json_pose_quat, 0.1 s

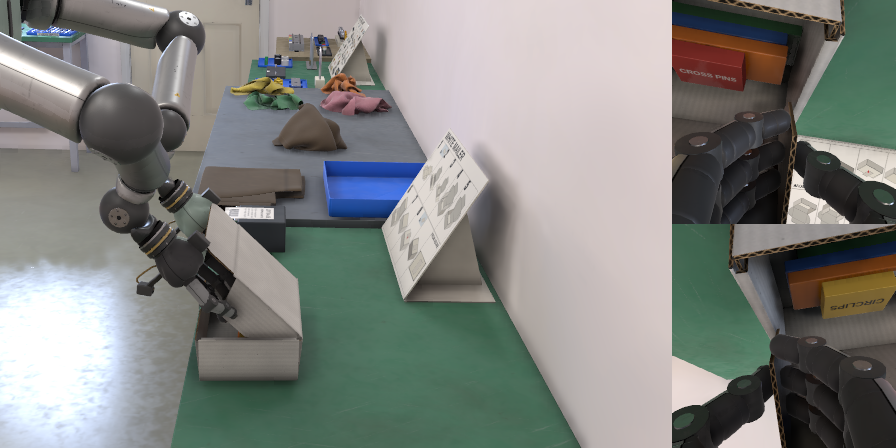R 502 -113 130, 71 -4 -71, 9 100 4, 0, tips 0 -12 144, 23 0 145, 0 4 145, -23 5 146. L 507 114 130, 70 2 -71, -9 99 -5, 0, tips 0 11 144, 23 -5 146, 0 -6 146, -23 -7 146. Base. Camera 567 -1405 758, 8 93 -35, 100 -7 4
{"right": {"position": [0.502, -0.113, 0.130], "rotation": [0.383, 0.047, 0.923, 0.000], "gripper": 0.000, "thumb": [0.000, -0.012, 0.144], "index": [0.023, 0.000, 0.145], "middle": [0.000, 0.004, 0.145], "ring": [-0.023, 0.005, 0.146]}, "left": {"position": [0.507, 0.114, 0.130], "rotation": [0.378, -0.052, 0.924, -0.008], "gripper": 0.000, "thumb": [0.000, 0.011, 0.144], "index": [0.023, -0.005, 0.146], "middle": [0.000, -0.006, 0.146], "ring": [-0.023, -0.007, 0.146]}, "base": [0.000, 0.000, 0.000]}

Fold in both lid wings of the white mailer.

{"right": {"position": [0.505, -0.116, 0.129], "rotation": [0.377, 0.052, 0.925, -0.002], "thumb": [0.000, 0.011, 0.131], "index": [0.023, -0.009, 0.140], "middle": [0.000, -0.005, 0.140], "ring": [-0.023, -0.013, 0.138]}, "left": {"position": [0.508, 0.114, 0.126], "rotation": [0.372, -0.050, 0.927, -0.006], "index": [0.023, -0.006, 0.146], "middle": [0.000, -0.007, 0.146], "ring": [-0.023, -0.007, 0.145]}}
